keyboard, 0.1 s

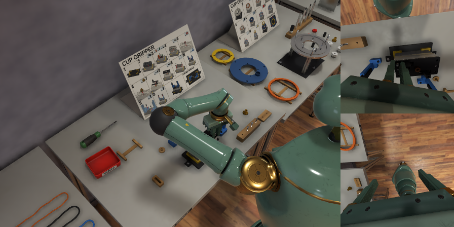R 756 952 880, 0 100 -1, 82 0 -57, 110. L 186 1086 809, 0 100 0, -90 0 -43, 14. Base. Camera 1184, 0 76 65, 100 0 0

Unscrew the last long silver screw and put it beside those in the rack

L> q6 x14
